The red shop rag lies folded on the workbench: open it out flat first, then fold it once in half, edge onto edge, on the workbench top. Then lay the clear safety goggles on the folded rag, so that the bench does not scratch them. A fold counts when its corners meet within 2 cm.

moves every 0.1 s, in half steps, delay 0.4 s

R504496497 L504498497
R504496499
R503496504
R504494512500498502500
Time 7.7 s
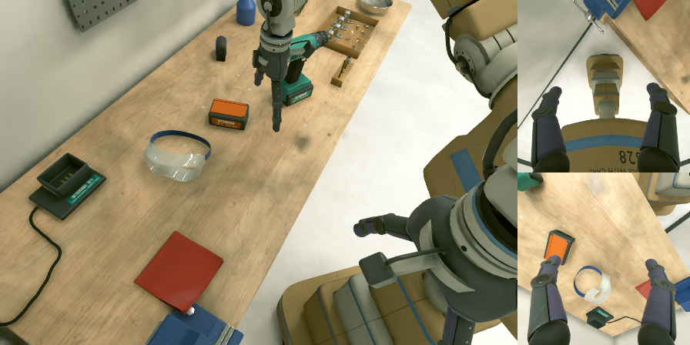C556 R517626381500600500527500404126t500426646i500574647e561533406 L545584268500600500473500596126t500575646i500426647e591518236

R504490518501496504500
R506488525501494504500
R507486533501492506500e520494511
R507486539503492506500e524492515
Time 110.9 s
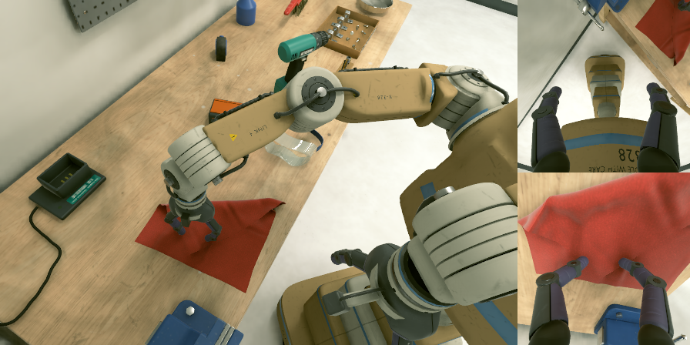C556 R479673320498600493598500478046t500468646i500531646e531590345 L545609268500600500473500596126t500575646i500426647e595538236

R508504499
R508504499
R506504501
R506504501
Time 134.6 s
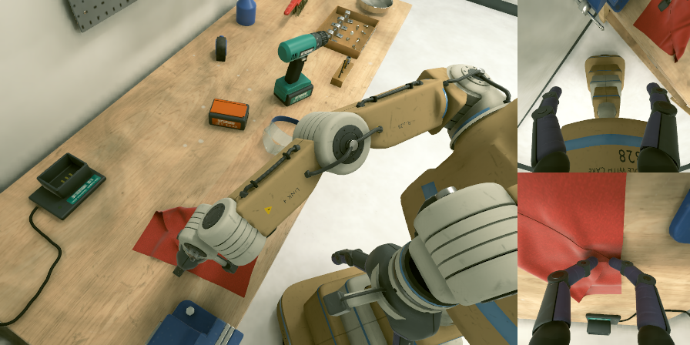C556 R478674307478596516451503413016t500483646i500515646e538591325 L545609268500600500473500596126t500575646i500426647e595538235

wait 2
R505498503
R505500503500498502500
hold
R506502503t500497500i500504501
R507502505t500496500i500505501
R509500507498500500500t500495500i500506501
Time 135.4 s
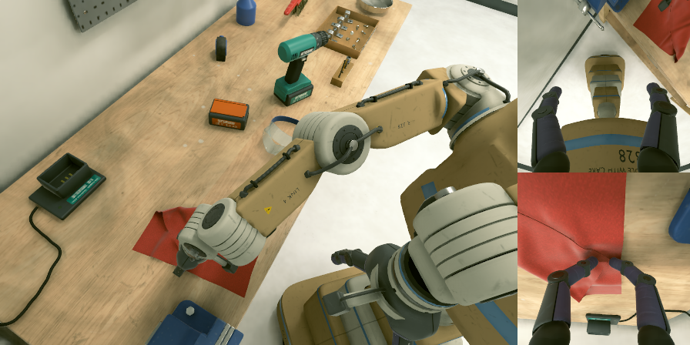C556 R478674307478596516451503413016t500483646i500516646e538591325 L545609268500600500473500596126t500575646i500426647e595538235

R510500511t500493500i500510501
R510500511t500494500
R509500509t500491500i500512500
R509500509t500492500i500511500
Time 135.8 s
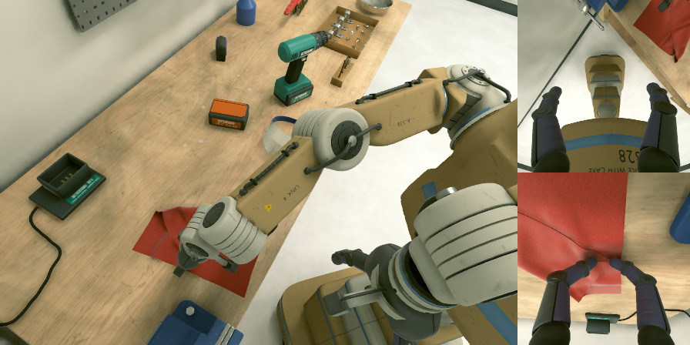C556 R478674307477596516452503412018t500481646i500516646e537590326 L545609268500600500473500596126t500575646i500426647e595538235

R509500509t500490499i500514500
R509500509498500500500t500490499i500514500
R509500507t500492500i500515501
R509498507t500496501i500516501
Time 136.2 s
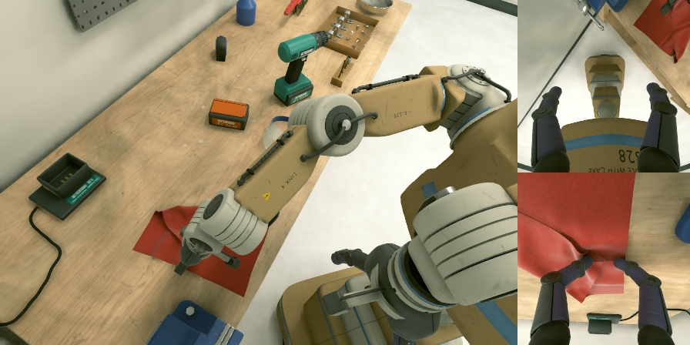C556 R479674309477596515452502412033t500474646i500524646e535588331 L545609268500600500473500596126t500575646i500426647e595538235

R509498507t500500501
R509500507t500499501i500513500
R509500507
R507500507t500498500i500507500
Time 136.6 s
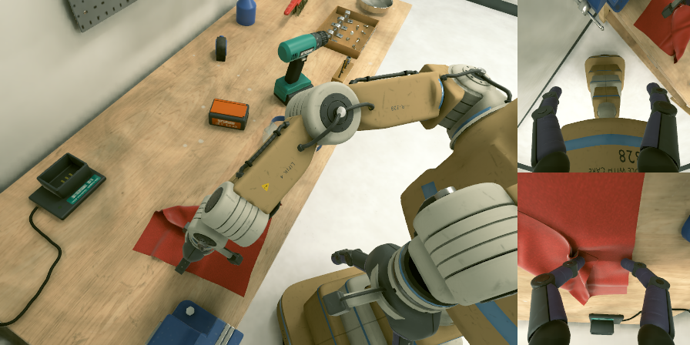C556 R480675311476596514452501412056t500462645i500535645e534586334 L545609268500600500473500596126t500575646i500426647e595538235

Rt500504499i500496500
Rt500513498i500477499
Rt500524494i500460493
R506500501t500527492i500456488
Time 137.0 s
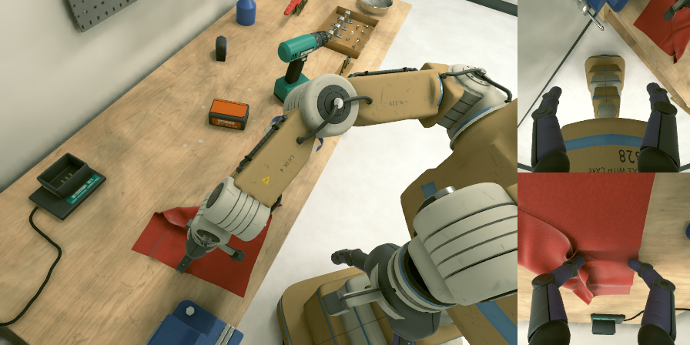C556 R481674312476596514452501412069t500461646i500547646e533585337 L545609268500600500473500596126t500575646i500426647e595538235

Rt500518495i500474492
Rt500479505i500523506
Rt500468507i500536509
hold
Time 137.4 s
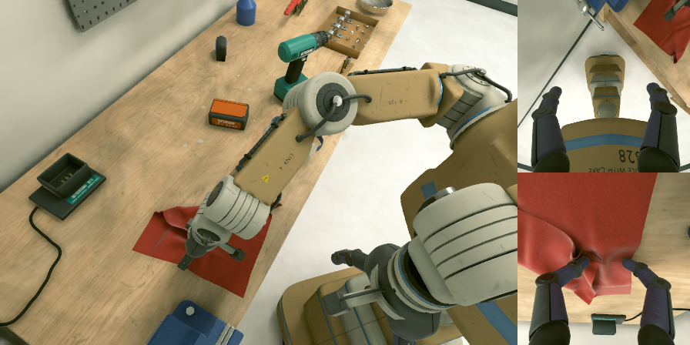C556 R481675313476596514452501412036t500475644i500528645e533585338 L545609268500600500473500596126t500575646i500426647e595538235

Rt500485501
Rt500492500i500510501
Ri500508501
Rt500499501i500508502
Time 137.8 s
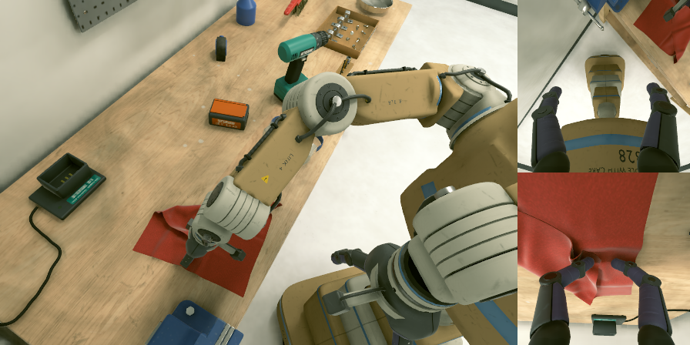C556 R481675313476596514452501412039t500471645i500526645e533585338 L545609268500600500473500596126t500575646i500426647e595538235

Rt500503500
Rt500504500i500507501
hold
Rt500502500
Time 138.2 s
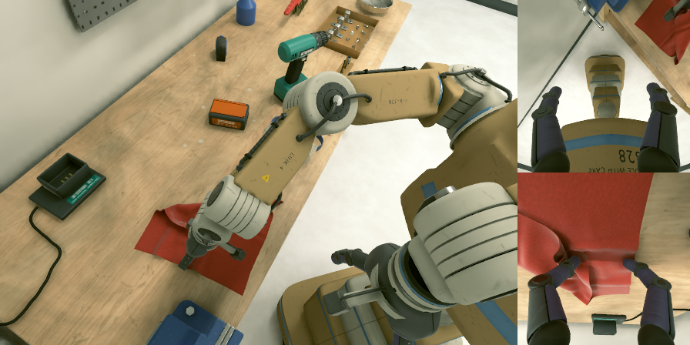C556 R481674313476596514452501412066t500455646i500538646e533585338 L545609268500600500473500596126t500575646i500426647e595538235

hold
R504494499500500500500i500506501
R504492499
R504484501i500501500
R504470501i500496499
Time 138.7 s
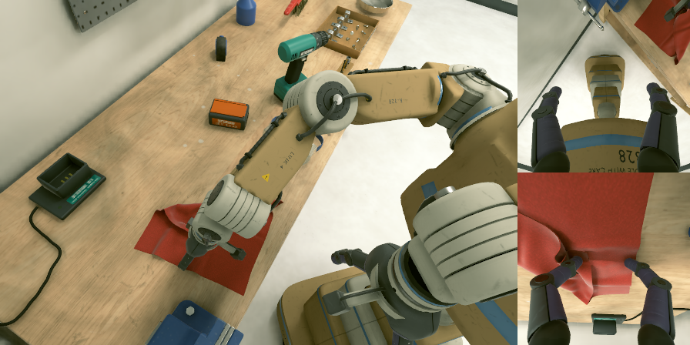C556 R481674313476596514452501412064t500459646i500540646e533585338 L545609268500600500473500596126t500575646i500426647e595538236

R501464508497502496500i500495499
R497468519495502491500
R490474528492500487500
R487482536492500483500
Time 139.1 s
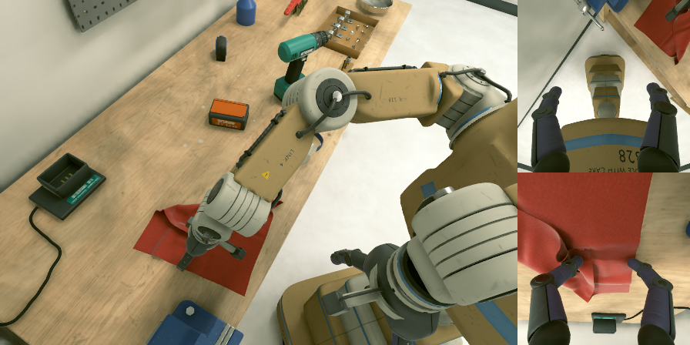C556 R481672313476596514452500412068t500460646i500544647e533584338 L544609268500600500473500596126t500575646i500426647e595538235

R489490534492500485500
R493494525492500489500
R498494514495500495500
hold
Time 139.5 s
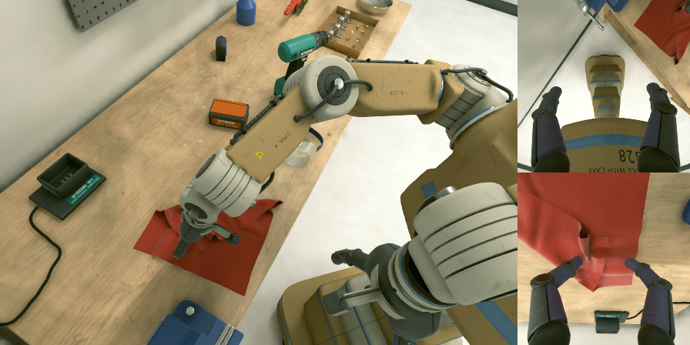C556 R479667317483598509451500413064t500460646i500540646e533581341 L545609268500600500473500596126t500575646i500426647e595538235

hold
R506498501
hold
hold
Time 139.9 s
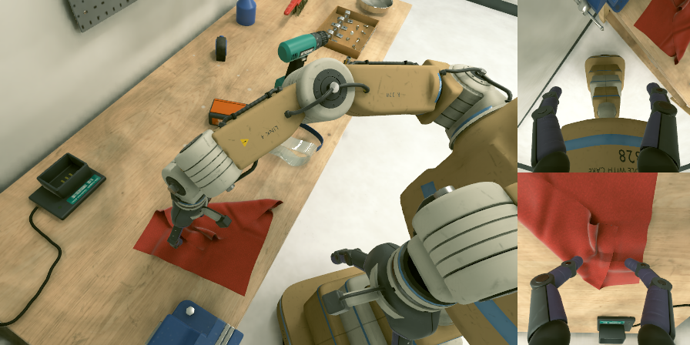C556 R477666322490599505451499413064t500460646i500540646e532583342 L545609268500600500473500596126t500575646i500426647e595538235

hold
R506496499
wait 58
R514498500499500496500t500509500i500490500
R524500499501500492500t500502500i500496500
R536504495500500488500t500506499i500491499
R542508494500500486500t500505500i500495500
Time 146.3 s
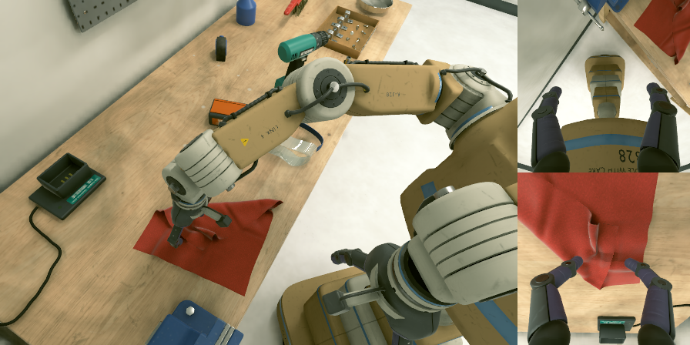C556 R477666322490599505451500413064t500460646i500540646e532582342 L545609268500600500473500596126t500575646i500426647e595538235

R540516497500500486500t500504500
R532520498501500490500t500500501i500499500
R520518499t500504499i500494499
R510512501t500500501i500500501
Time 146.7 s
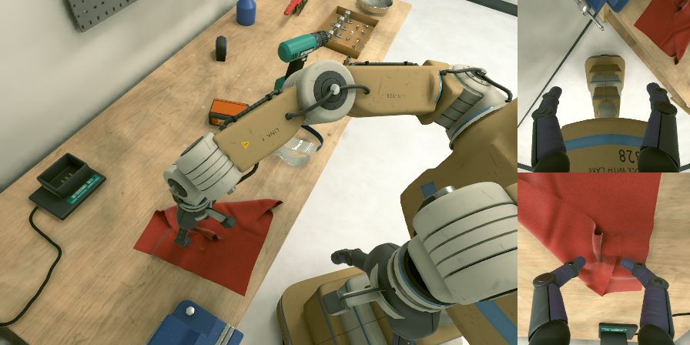C556 R482667321497600505451503413050t500466645i500532646e532583342 L545609268500600500473500596126t500575646i500426647e595538235

Rt500504500i500495500
Rt500500501i500501500
Ri500501500
Rt500499500
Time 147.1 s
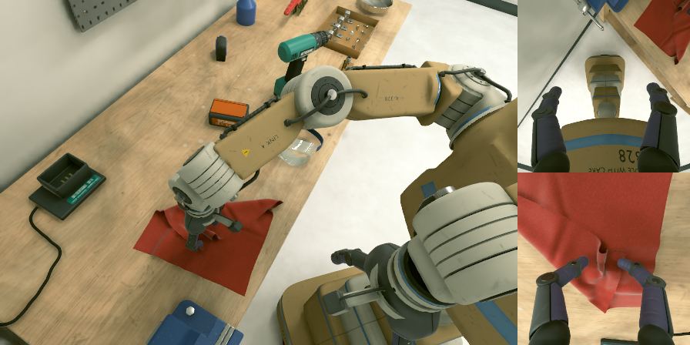C556 R486671320503600505451506413041t500470646i500528646e532585341 L545609268500600500473500596126t500575646i500426647e595538235

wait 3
R506496499
hold
hold
R506500499
R506502499
R506504499
R506504499
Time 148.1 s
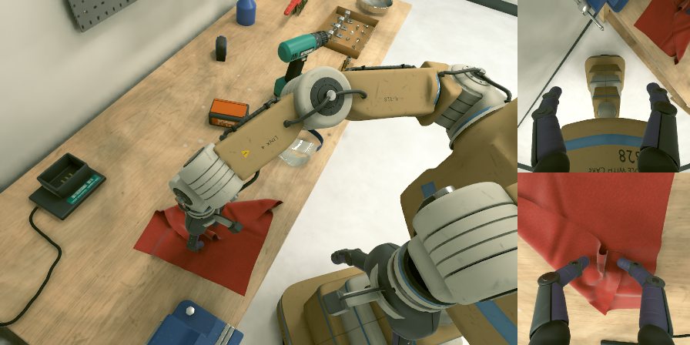C556 R487672320503600505451506413042t500470646i500529646e532586341 L545609268500600500473500596126t500575646i500426647e595538235

R506504501
R506504501
R504504499
R506496499
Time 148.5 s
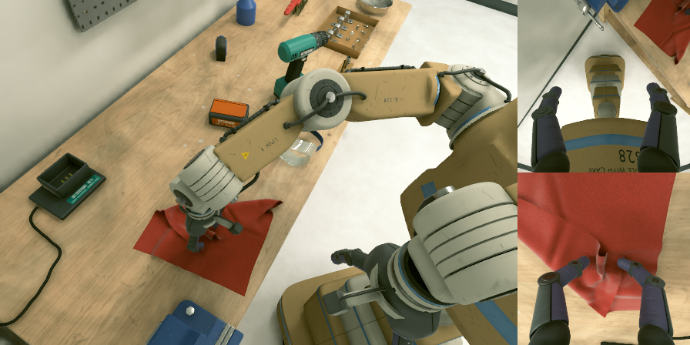C556 R487673320503600505451506413042t500470646i500529646e532586341 L545609268500600500473500596126t500575646i500426647e595538235

hold
hold
hold
hold
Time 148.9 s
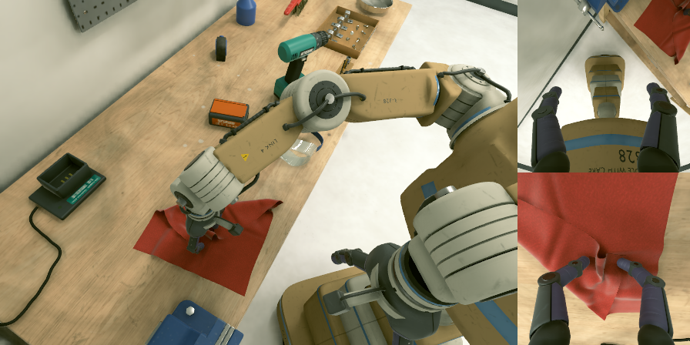C556 R487674320503600505451505413041t500470646i500528646e532587341 L545609268500600500473500596126t500575646i500426647e595538235

hold
R504498499t500503500i500498501
R502498498t500503499i500496499
R501498496t500507498i500491498
R503498494t500505500i500495500
Ri500497501
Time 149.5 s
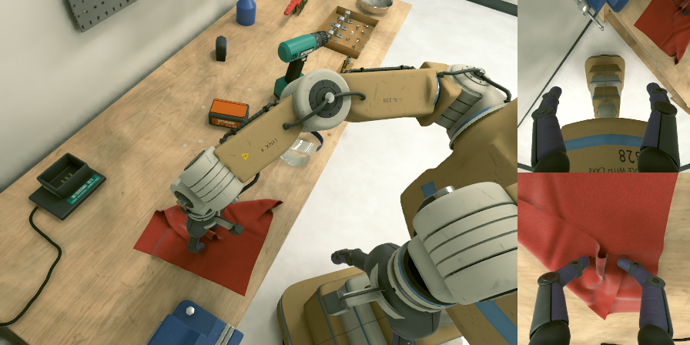C556 R487674320503600505451506413042t500470646i500529646e532587341 L545609268500600500473500596126t500575646i500426647e595538235

R503496495t500500501i500499500
R503496495t500505499i500493498
R503496495t500508497i500488496
R503498495t500508498i500488497
